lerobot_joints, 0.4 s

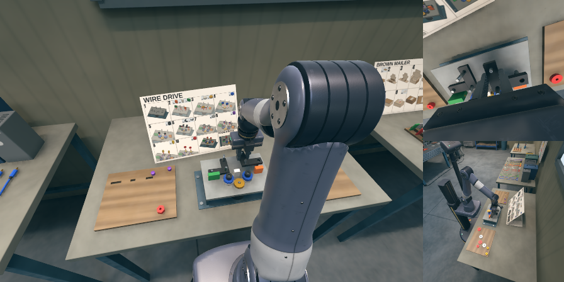R joints 9 24 98 0 58 -9, 445 -58 123, 0 0 -100, 0 -100 0, 25. Torso joints 500. Base. Head -10 46. Camera 20 140 677, 69 -12 -72, -17 -99 0
{"j1.pos": 8.6, "j2.pos": 23.9, "j3.pos": 98.1, "j4.pos": 0.0, "j5.pos": 58.1, "j6.pos": -8.6, "grip.pos": 23, "t1.pos": 499.9, "forward.pos": 0.0, "left.pos": 0.0, "turn_left.pos": 0.0, "pan.pos": -9.7, "tilt.pos": 45.9}

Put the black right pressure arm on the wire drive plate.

{"j1.pos": 8.6, "j2.pos": 25.5, "j3.pos": 99.1, "j4.pos": -0.1, "j5.pos": 55.5, "j6.pos": -8.0, "grip.pos": 0, "t1.pos": 499.9, "forward.pos": 0.0, "left.pos": 0.0, "turn_left.pos": 0.0, "pan.pos": -9.8, "tilt.pos": 45.9}
